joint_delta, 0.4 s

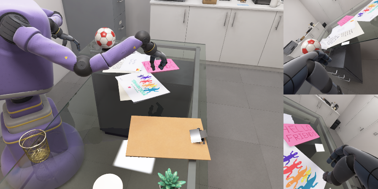R joints 60 40 -12 66 39 -77 -2, 660 -496 130, -2 0 -100, 100 -10 -2, 24, tips 17 21 106, 26 60 106, 7 60 106. L joints 74 20 -90 138 29 -114 104, 360 50 89, -1 0 -100, -100 0 1, 83, tips 17 11 104, 26 -92 107, 7 -92 107. Torso joints 255. Camera 83 -1277 656, 43 69 -59, 85 -52 0

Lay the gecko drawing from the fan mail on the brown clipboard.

R490517520560508474518500t500500500i500500501m500500501 L539491483515528491536500 T458
